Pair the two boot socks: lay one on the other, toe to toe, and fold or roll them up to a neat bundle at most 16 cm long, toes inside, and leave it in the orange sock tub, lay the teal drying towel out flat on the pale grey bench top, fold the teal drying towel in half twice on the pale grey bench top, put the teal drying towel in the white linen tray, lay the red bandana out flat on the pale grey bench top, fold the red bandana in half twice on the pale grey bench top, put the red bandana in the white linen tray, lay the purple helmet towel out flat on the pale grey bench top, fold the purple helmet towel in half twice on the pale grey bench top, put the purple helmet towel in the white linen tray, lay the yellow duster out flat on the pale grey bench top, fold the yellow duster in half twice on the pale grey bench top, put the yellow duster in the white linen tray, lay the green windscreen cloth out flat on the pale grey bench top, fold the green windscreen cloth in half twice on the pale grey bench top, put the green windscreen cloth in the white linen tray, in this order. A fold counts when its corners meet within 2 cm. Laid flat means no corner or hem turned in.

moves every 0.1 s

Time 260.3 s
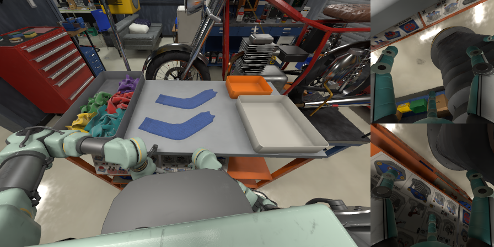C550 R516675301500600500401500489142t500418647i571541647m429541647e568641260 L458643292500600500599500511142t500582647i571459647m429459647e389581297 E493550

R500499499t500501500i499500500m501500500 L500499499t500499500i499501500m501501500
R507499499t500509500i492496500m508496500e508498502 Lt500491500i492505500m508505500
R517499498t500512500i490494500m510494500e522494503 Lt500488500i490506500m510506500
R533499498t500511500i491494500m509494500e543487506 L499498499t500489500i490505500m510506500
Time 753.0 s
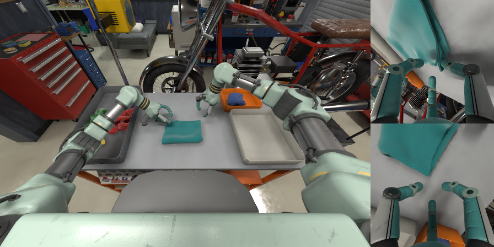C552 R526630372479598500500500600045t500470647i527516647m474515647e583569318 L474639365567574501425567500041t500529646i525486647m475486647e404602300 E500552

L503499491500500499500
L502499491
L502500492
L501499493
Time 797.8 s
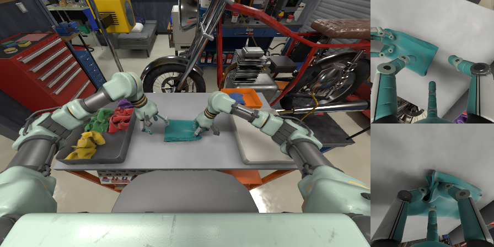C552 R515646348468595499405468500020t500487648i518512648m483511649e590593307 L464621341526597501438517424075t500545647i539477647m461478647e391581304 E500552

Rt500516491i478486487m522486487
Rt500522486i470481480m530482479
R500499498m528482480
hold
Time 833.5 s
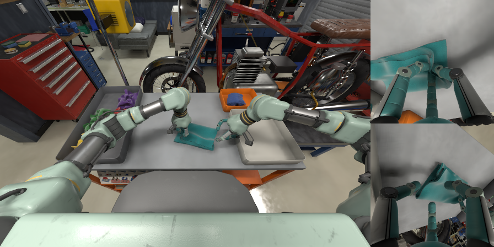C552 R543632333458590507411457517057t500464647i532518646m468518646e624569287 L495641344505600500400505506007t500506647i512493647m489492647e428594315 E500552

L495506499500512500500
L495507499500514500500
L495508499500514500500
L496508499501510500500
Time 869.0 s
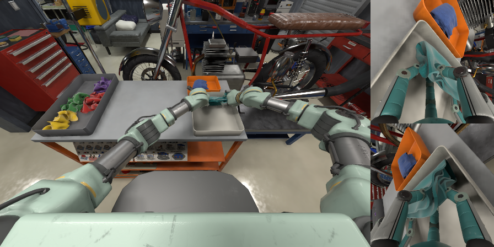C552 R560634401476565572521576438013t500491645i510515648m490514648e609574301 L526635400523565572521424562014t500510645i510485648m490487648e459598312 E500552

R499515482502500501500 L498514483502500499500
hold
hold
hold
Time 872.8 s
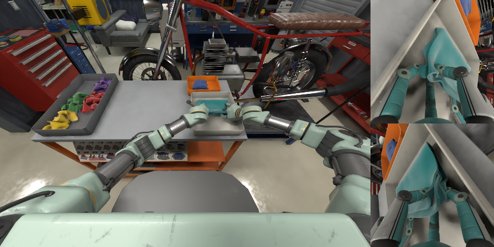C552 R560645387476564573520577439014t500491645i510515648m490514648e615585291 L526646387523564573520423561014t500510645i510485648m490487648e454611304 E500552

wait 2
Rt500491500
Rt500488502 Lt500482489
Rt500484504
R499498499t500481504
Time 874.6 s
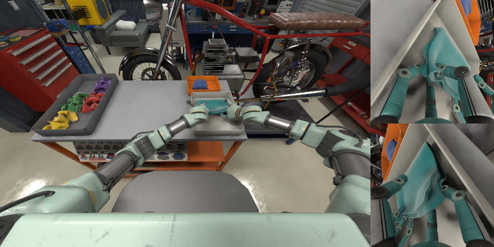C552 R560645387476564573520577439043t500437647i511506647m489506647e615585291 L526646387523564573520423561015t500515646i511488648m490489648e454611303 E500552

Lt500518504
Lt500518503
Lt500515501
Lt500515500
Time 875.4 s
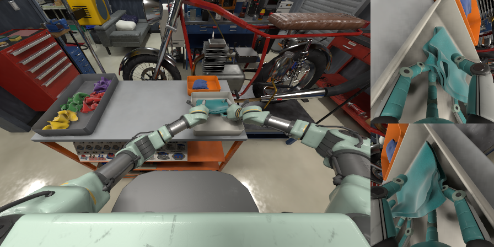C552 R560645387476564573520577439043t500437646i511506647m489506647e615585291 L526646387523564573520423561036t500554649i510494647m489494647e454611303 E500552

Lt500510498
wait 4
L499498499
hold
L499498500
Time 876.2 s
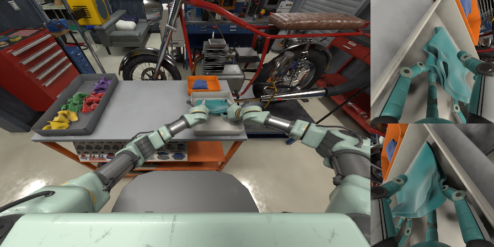C552 R560645387476564573520577439043t500437646i511506647m489506647e615585291 L526646387523564573520423561043t500564647i510494647m489494647e454611303 E500552

hold
hold
hold
R499498494 L499498493
R499498488 L499498488
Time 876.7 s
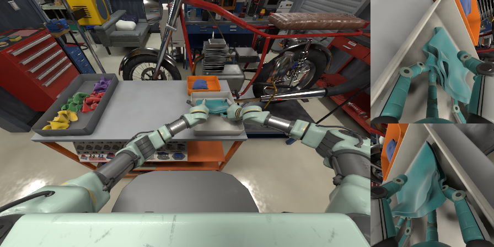C552 R560645387476564573520577439043t500437646i511506647m489506647e615585291 L526646387523564573520423561043t500564647i510494647m489494647e454611303 E500552

R499498483 L498499483
R499499482 L499498482
R499499482 L499498482
R499499484 L500498483
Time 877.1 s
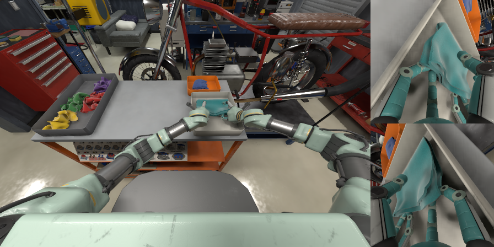C552 R560646382476564573520577439043t500437646i511506647m489506647e617586287 L526646382523564573520423561043t500564647i510494647m489494647e452614301 E500552

R499498488 L499498488
hold
hold
hold
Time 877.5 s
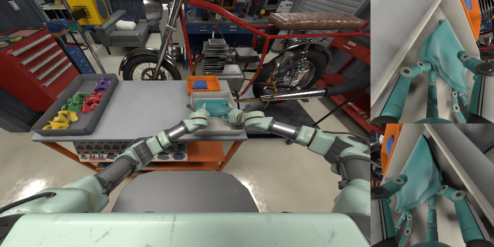C552 R560645380476564573520577439043t500437646i511506647m489506647e618586286 L526646379523564573520423561043t500564647i510494647m489494647e452616300 E500552

hold
hold
R499499493497500499500 L500498492497500501500
R500499487494500497500 L500497486493500502500
R499498482491500496500 L500497481491500503500
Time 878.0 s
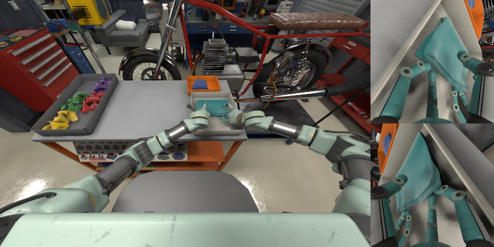C552 R560646377477567570521574436043t500437646i511506647m489506647e619585286 L526646376522568570521426564043t500564647i510494647m489494647e452616299 E500552

R499498481490500496500 L500496481490500503500
R499498486 L500496486
L499497492
hold
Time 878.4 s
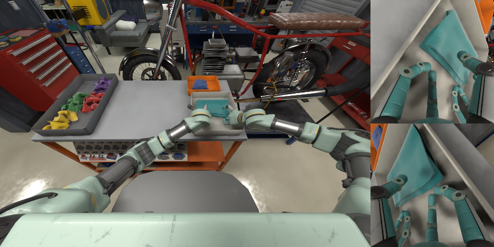C552 R560646373479573565523568431043t500437646i511506647m489506647e620582287 L526646372521573565523432569043t500564647i510494647m489494647e454616299 E500552

R499498498499500500500
hold
hold
hold
R499491498 L499491498499500500500
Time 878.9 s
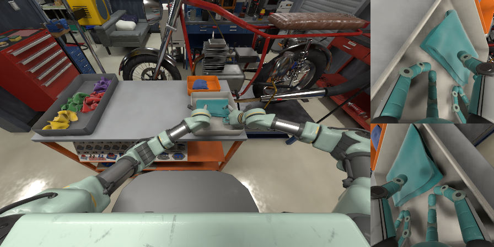C552 R560646373479574564523568430043t500437646i511506647m489506647e620581287 L526646372521573565523432569043t500564647i510494647m489494647e454616299 E500552

R499483496 L498483497497500501500
R501473494 L497470496495500501500
R503467491 L494462493494500502500
R507466489 L490458490493500502500
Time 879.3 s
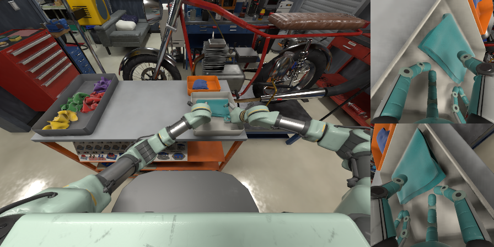C552 R561639372478573564523568430043t500437646i511506647m489506647e622578286 L525639371520576562523435572043t500564647i510494647m489494647e455614301 E500552

R510468489 L484459486492500503500
R514474490 L476463484492500503500
R517479493 L470468482493500503500e500500499
R520483494 L465475481494500502500e497505495
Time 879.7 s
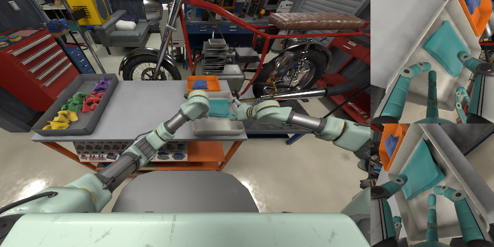C552 R565631369479573564523568430043t500437646i511506647m489506647e626572282 L519627367518581555525442577043t500564647i510494647m489494647e456613302 E500552

R522486495 L462480480494500502500
R523490495 L460485480494500502500
R523492496 L460489480495500502500
R519495497 L465494483496500502500
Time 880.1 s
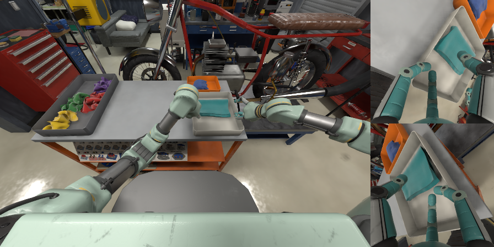C552 R572628368479573564523568430043t500437646i511506647m489506647e630568277 L509622361517585551526447580043t500564647i510494647m489494647e454616299 E500552

R515496498 L473497487
R508498499 L483499492498500501500
hold
hold
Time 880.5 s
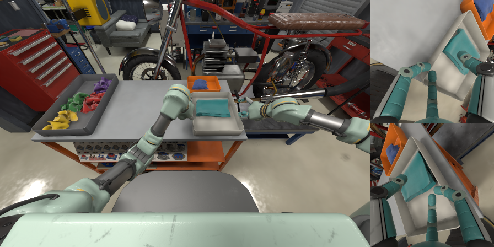C552 R577627368478573564523568430043t500437646i511506647m489506647e631567275 L500621358515586548527450582043t500564647i510494647m489494647e451618297 E500552

hold
L499498498
hold
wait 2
R493498501498503500500
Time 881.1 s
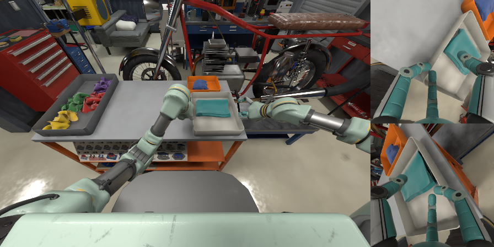C552 R577627368479573564523568430043t500437646i511506647m489506647e631567275 L500621357515587548527450582043t500564647i510494647m489494647e451618297 E500552

R487498504496507499500
R480498509492512499500
R476499512489516498500
R475499515487518498500
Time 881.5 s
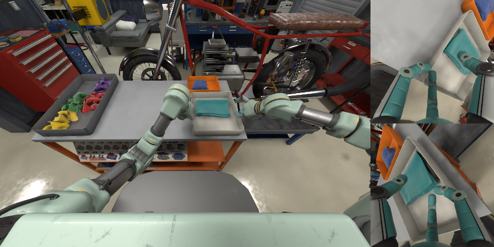C552 R572627370486578561516562424043t500437646i511506647m489506647e627568282 L500621358515587548527450582043t500564647i510494647m489494647e451618297 E500552

R476499515487519498500
R479499516487519498500
R483500517487519498500
R486501519487519498500
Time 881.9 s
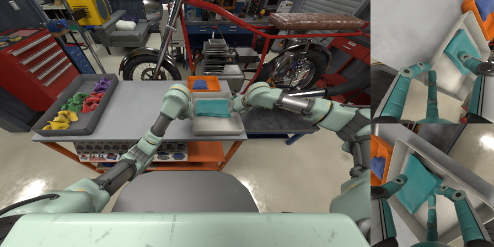C552 R566628375499587550499550413043t500437646i511506647m489506647e617567296 L500621357515587548527450582043t500564647i510494647m489494647e452618297 E500552

R488504519487518498500
R490511520490515499500
R493519519492511499500
R497524517
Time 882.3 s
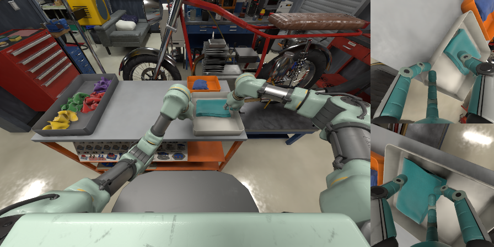C552 R564632382508592538484539409043t500437646i511506647m489506647e605566306 L500621357515587548527450582043t500564647i510494647m489494647e452618297 E500552

R499523512498503499500
R500516506
hold
hold
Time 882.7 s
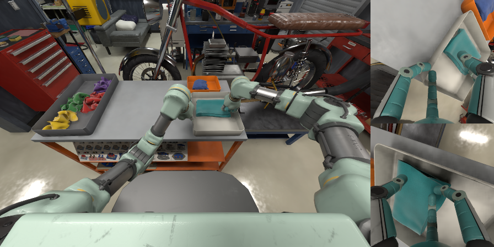C552 R564638385510593536482537409043t500437646i511506647m489506647e601570309 L500621357515587548527450582043t500564647i510494647m489494647e452618297 E500552

hold
hold
R499500499
R499502499
R499505499
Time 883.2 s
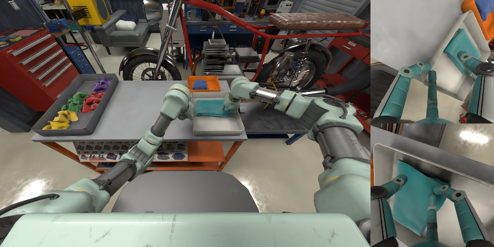C552 R564639385510593536482537409043t500437646i511506647m489506647e601570309 L500621357515587548527450582043t500564647i510494647m489494647e452618297 E500552

R499506499
R499507499
R499508499
R499508499
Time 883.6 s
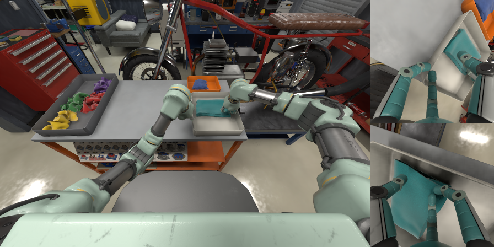C552 R564642385510593536482537409043t500437646i511506647m489506647e600572309 L500621357515587548527450582043t500564647i510494647m489494647e452618297 E500552

R499508499
R499506499
R499505498
hold
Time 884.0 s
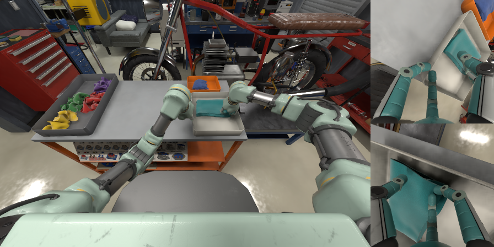C552 R564644385510593536482537409042t500437646i511506647m490505646e600573309 L500621357515587548527450582043t500564647i510494647m489494647e452618297 E500552

hold
hold
Rt500515500
Rt500522500
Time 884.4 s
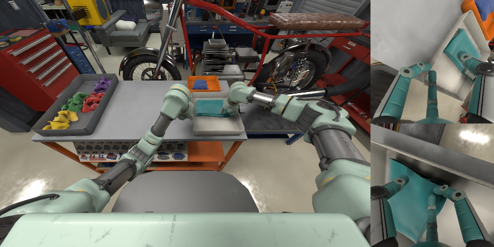C552 R564645385510593536482537409037t500444647i511505647m490505646e600574309 L500621357515587548527450582043t500564647i510494647m489494647e452618297 E500552

Rt500520500
Rt500516500
Rt500510500
Rt500507500
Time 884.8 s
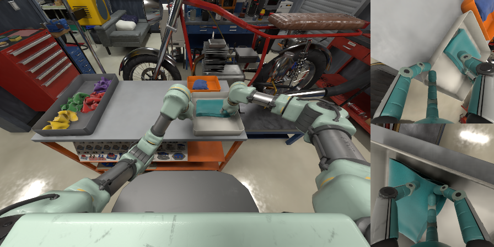C552 R564645385510593536482537409024t500463647i511505647m490505646e600574309 L500621357515587548527450582043t500564647i510494647m489494647e452618297 E500552

hold
hold
hold
R499499500498500501500
R499499500496500501500
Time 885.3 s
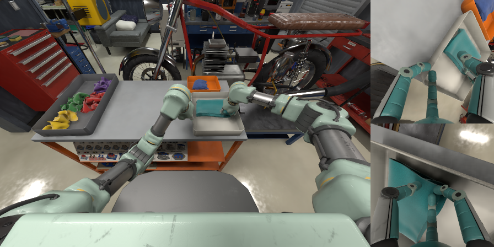C552 R564645385509593535481536409022t500466647i511505647m490505646e600574309 L500621357515587548527450582043t500564647i510494647m489494647e452618297 E500552

R500499501492499502500
R500499501490499502500
R499498501489499502500
R499498500488499503500
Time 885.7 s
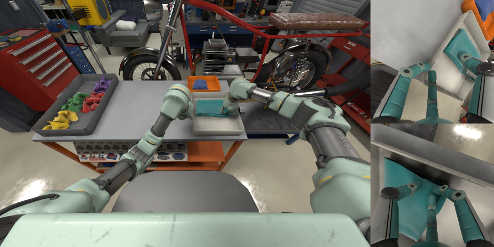C552 R564645386507597525482526405022t500466647i511505647m490505646e596573311 L500621357515587548527450582043t500564647i510494647m489494647e452618297 E500552

R500498500488499502500
R500499500488499503500
R499499501488500503500
R499499501489500503500
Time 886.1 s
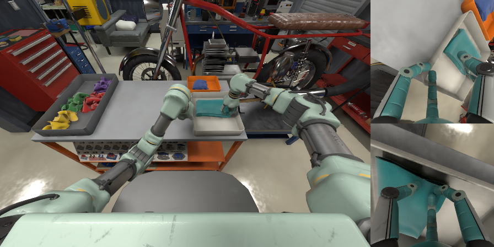C552 R564645386503599511482512402022t500466647i511505646m490504646e591572314 L500621357515587548527450582043t500564647i510494647m489494647e452618297 E500552

R499499500490500502500
R500499499493500502500
hold
R499499498498500500500
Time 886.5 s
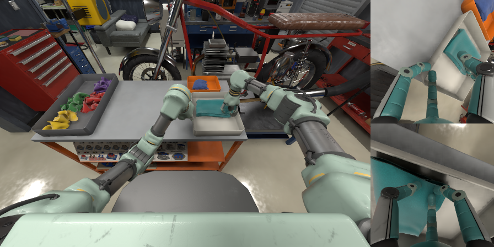C552 R564645386500600504481504402022t500466647i511505646m490504646e585572317 L500621357515587548527450582043t500564647i510494647m489494647e452618297 E500552

hold
hold
hold
R499491498503499500500
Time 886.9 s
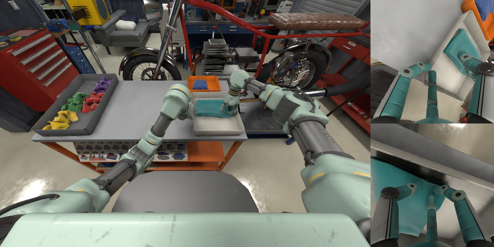C552 R564645386501600503482503402022t500466647i511505646m490504646e584572317 L500621357515587548527450582043t500564647i510494647m489494647e452618297 E500552

R500482498507497499500e517489495
R500472497513494499500
R501467495517492499500
R504466490520491499500
